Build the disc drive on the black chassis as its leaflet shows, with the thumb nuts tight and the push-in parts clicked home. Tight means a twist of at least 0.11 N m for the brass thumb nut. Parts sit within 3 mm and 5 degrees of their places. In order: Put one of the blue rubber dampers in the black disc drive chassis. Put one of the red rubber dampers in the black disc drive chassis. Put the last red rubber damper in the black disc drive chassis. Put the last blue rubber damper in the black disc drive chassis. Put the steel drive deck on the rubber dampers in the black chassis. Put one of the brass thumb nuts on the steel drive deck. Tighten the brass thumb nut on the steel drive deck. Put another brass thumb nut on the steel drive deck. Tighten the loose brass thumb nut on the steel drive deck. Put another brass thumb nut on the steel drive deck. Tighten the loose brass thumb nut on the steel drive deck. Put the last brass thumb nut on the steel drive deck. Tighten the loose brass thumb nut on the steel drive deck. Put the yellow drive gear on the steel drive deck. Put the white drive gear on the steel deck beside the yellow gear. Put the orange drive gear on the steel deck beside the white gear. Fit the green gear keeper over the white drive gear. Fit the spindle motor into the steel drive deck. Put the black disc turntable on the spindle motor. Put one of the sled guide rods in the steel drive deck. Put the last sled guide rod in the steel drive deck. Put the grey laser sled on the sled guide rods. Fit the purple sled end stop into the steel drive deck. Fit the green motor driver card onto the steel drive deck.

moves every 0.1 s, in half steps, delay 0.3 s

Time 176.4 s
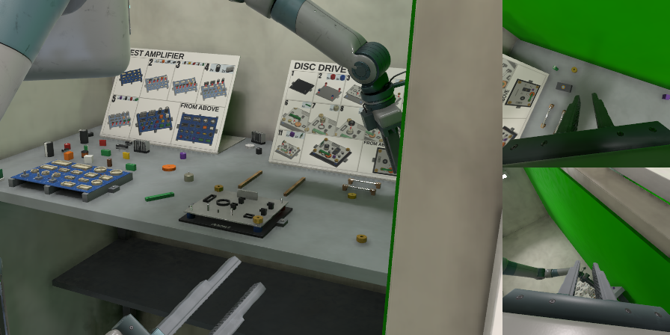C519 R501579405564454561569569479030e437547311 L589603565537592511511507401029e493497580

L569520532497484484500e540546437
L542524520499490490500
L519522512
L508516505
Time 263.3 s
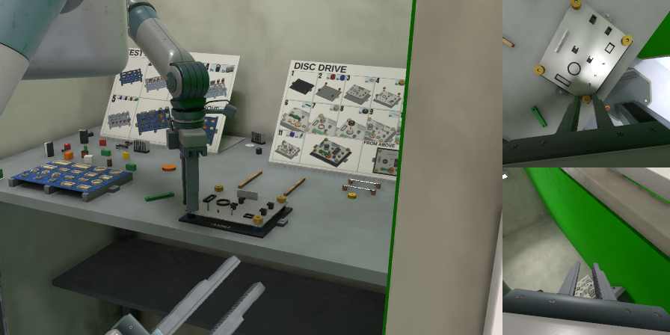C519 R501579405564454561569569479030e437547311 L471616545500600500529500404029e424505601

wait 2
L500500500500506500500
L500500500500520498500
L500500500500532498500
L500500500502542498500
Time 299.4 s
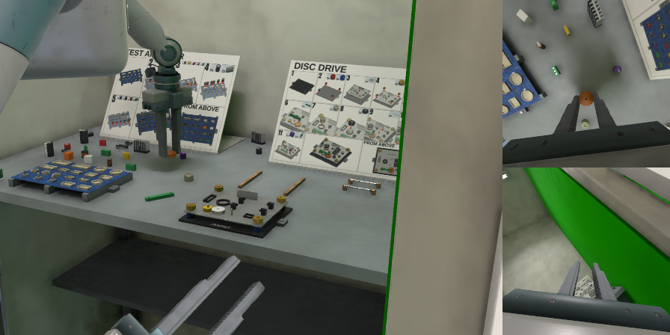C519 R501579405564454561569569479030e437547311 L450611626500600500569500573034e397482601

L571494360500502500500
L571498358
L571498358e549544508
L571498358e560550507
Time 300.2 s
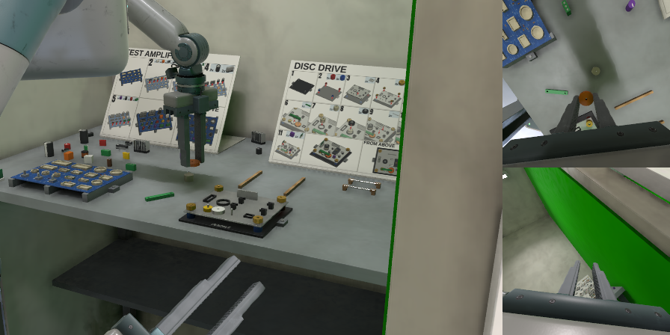C519 R501579405564454561569569479030e437547311 L469606588500600501569499572034e403488602

L571498358
L571498360500502500500
L568500364
L561504379
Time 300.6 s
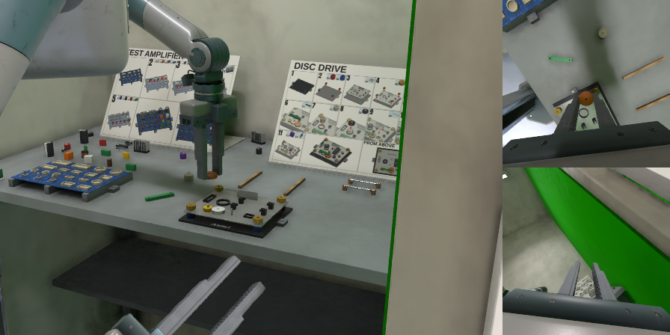C519 R501579405564454561569569479030e437547311 L482606562500600500570500572034e420502602

L549510396
L535514425
L521518450
L510516473
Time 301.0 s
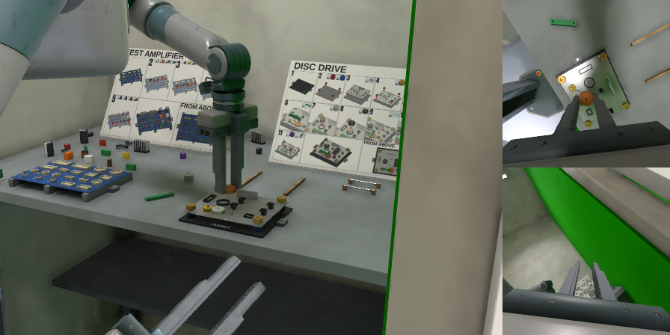C519 R501579405564454561569569479030e437547311 L492607544500600500570500571034e433513598

L503512488
L500508496
hold
hold
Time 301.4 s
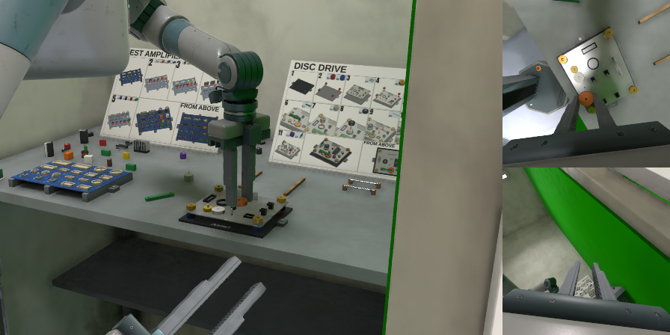C519 R501579405564454561569569479030e437547311 L497610534500600500570500571034e442521594

L498498498
hold
hold
hold
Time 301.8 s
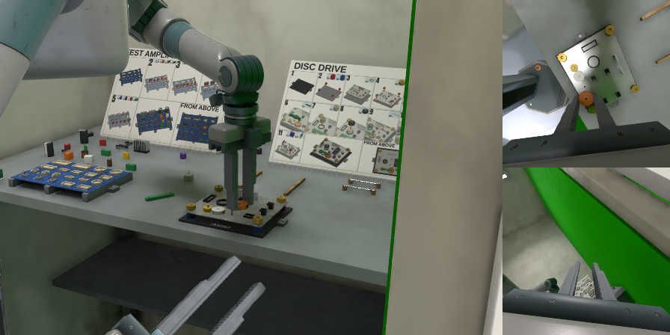C519 R501579405564454561569569479030e437547311 L497610534500600500570500571034e442521594

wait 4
L498500500
hold
hold
L496498502
L491498505
L489498507
L487498509
L487500509
L487500511
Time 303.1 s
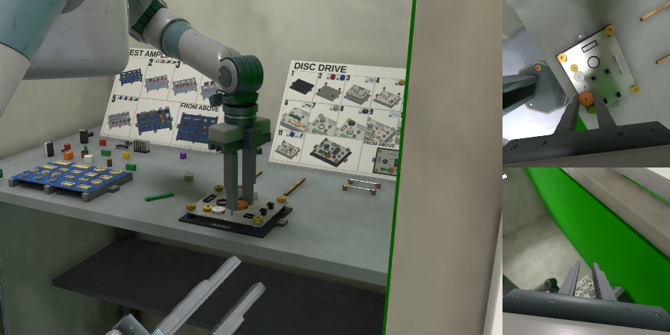C519 R501579405564454561569569479030e437547311 L497611534500600500570500571034e441521594

L487500511
L487500511
L487500509
L489502509
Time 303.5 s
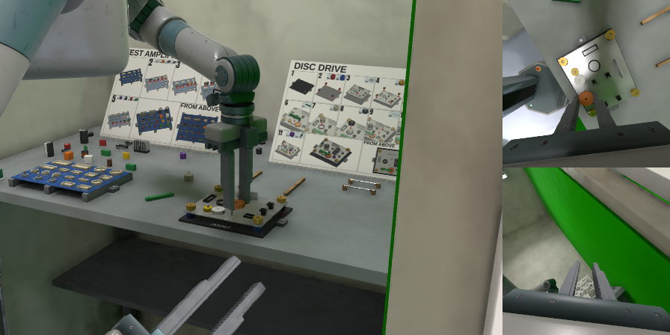C519 R501579405564454561569569479030e437547311 L495611536500600500570500571034e439520595

L491506505
L496508504
L498510502
L498512500
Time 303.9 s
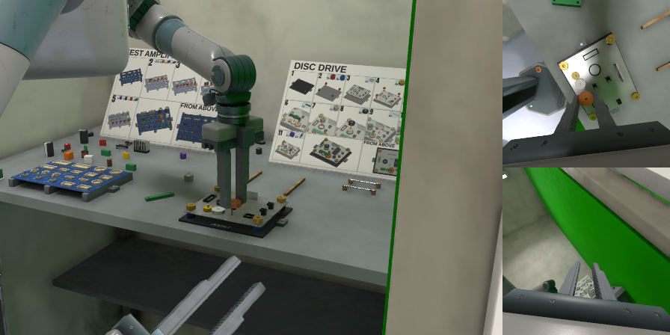C519 R501579405564454561569569479030e437547311 L493611538500600500570500571034e437518596

L498514498
L498514498
L498514500
L498516500
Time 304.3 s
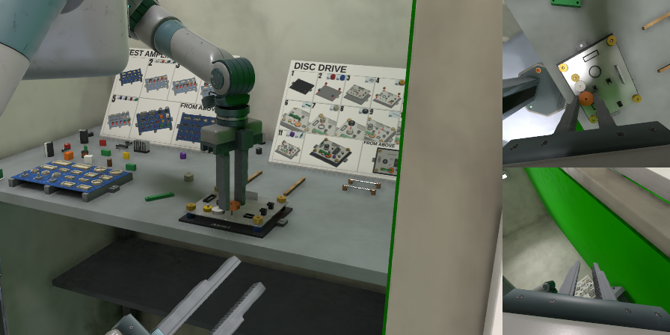C519 R501579405564454561569569479030e437547311 L493613538500600500570500571034e436519595

L498514500
L498516500
L498512500
hold
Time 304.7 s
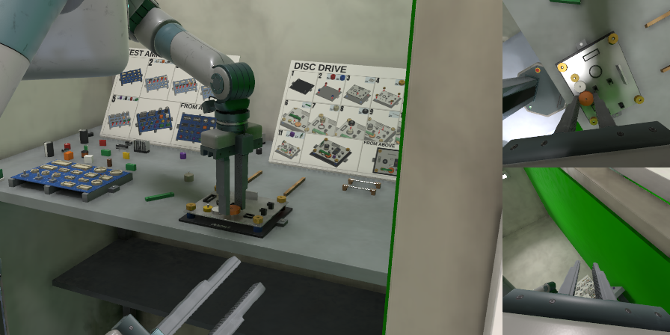C519 R501579405564454561569569479030e437547311 L493615538500600500570500571034e437520595

hold
hold
L498502500
L498500500502500500515
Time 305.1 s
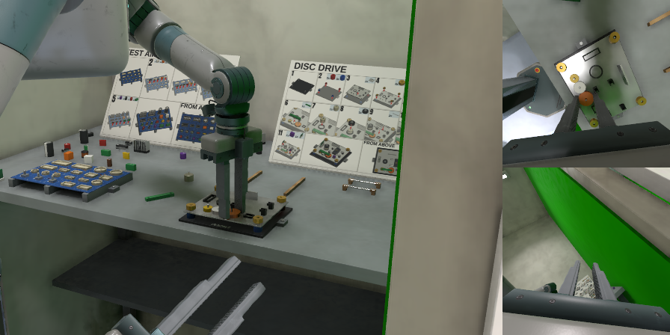C519 R501579405564454561569569479030e437547311 L493617538500600500570500571034e437521594

L498500500502500500507
hold
hold
L498494500
L498490500
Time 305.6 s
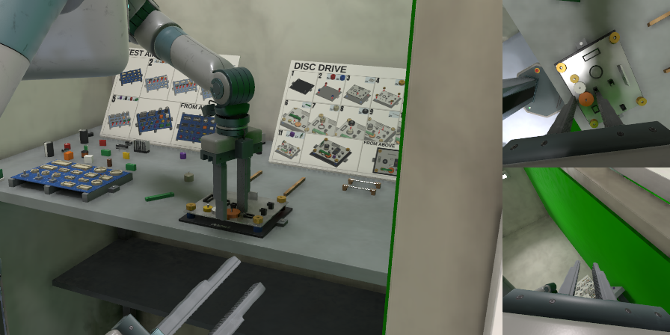C519 R501579405564454561569569479030e437547311 L493617538500600500570500571041e437521594

L498482500
L498470500
L498458500
L490450505500502500500
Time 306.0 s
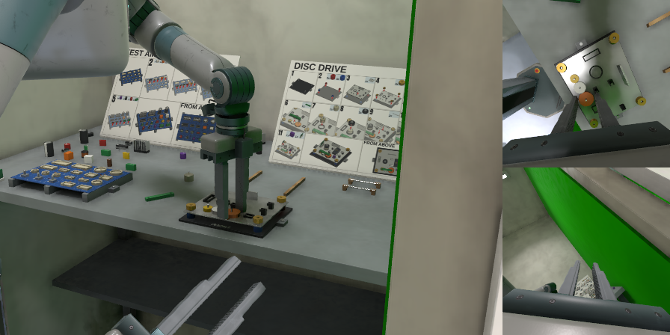C519 R501579405564454561569569479030e437547311 L493616538500600501570500571041e437521594

L476448516500504500540
L457456534500506500500
L435468554500510500500
L411482574500512500500
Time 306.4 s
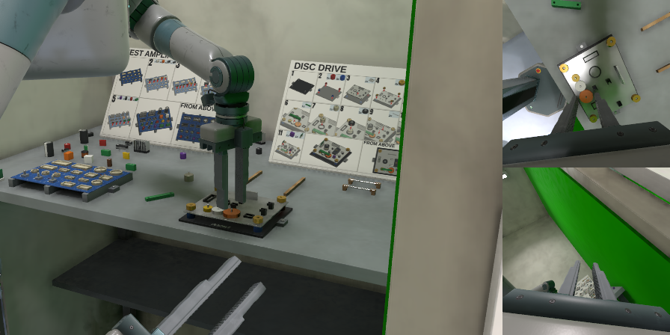C519 R501579405564454561569569479030e437547311 L492609539500600501571500570041e435517596

L394490589500516500500
L385496600500518500500
L380496602500518500500
L380498604500518500500
